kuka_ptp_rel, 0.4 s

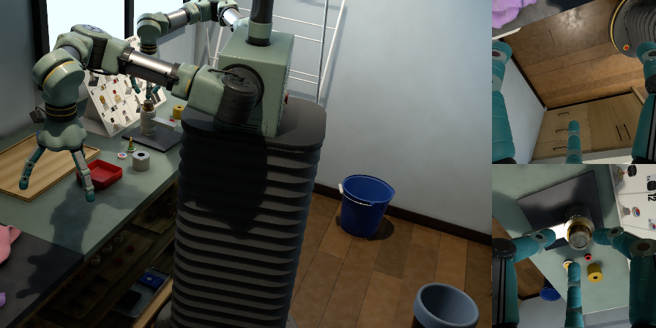R joints 100 64 -111 112 -118 93 -95, 436 -358 987, 0 0 -100, 40 -91 0, 50, tips 0 -32 146, 29 17 146, -28 17 147. L joints 101 -4 80 110 -64 -119 22, 347 492 1138, 0 0 -100, 0 -100 0, 142, tips 0 82 147, 71 -41 147, -71 -41 147. Torso joints 437. Base. Camera -111 1419 1786, 8 -86 -50, -98 -15 11

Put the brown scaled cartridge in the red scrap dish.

R: PTP_REL {A1 -1.28, A2 0.80, A3 -0.25, A4 -0.69, A5 -0.37, A6 -1.41, A7 -0.68}
